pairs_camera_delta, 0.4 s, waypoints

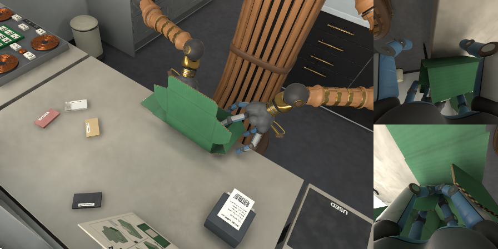R -40 -43 1124, -24 86 45, 97 26 2, 2, tips 0 -12 177, 9 -3 177, -2 9 178, -12 1 178. L 192 25 1062, -64 44 63, 18 88 -44, 155, tips 0 88 179, 87 0 179, 1 -86 179, -87 0 179. Base. Camera 871, 10 -62 -78

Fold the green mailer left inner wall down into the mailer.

R: position x=-2 y=+8 z=+8 rotation rx=+0.5 ry=+0.4 rz=+0.1 grip=-2 thumb thumb_x=+0 thumb_y=+18 thumb_z=-13 index index_x=-30 index_y=+3 index_z=-22 middle middle_x=+2 middle_y=-31 middle_z=-23 ring ring_x=+30 ring_y=-1 ring_z=-22 | L: position x=-4 y=+0 z=+3 rotation rx=+0.5 ry=-1.9 rz=+0.7 grip=-1 thumb thumb_x=+0 thumb_y=+0 thumb_z=+0 index index_x=+0 index_y=+0 index_z=+0 middle middle_x=-2 middle_y=+1 middle_z=+0 ring ring_x=+0 ring_y=+0 ring_z=+0 | base forward=+0 left=+0 turn_left=+0.0
